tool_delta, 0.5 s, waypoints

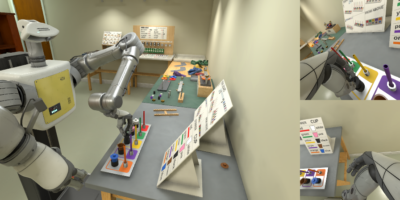R -210 357 354, -10 72 69, 77 50 -41, 47, tips 13 19 135, 26 83 135, 7 83 136, -11 44 71. L -115 504 733, 5 100 -2, -65 2 -76, 5, tips 17 -38 134, 27 -66 136, 7 -54 133, -11 -46 61. Base. Camera 579, 1 40 92, 100 -1 0

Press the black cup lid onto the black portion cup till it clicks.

R500500500500500500498t501503500i500498500m500498500r500500500 L500499504499499495495t500491498i498508498m500499500r500500500 B500500500
